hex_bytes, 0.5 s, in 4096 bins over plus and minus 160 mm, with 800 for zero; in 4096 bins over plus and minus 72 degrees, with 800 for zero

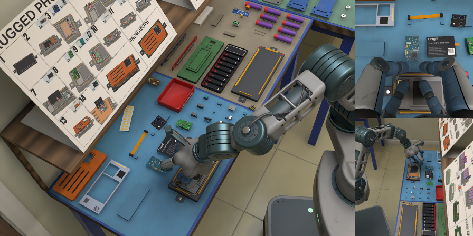R -72 1002 558, -43 87 26, 89 35 29, 35, tips 0 -27 158, 27 0 158, 0 27 158, -27 0 158. Base. Camera 1061, -6 81 58, 100 8 0

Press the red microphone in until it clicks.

7ED83685E800800800C87800800800800800800800800800800800800800800800
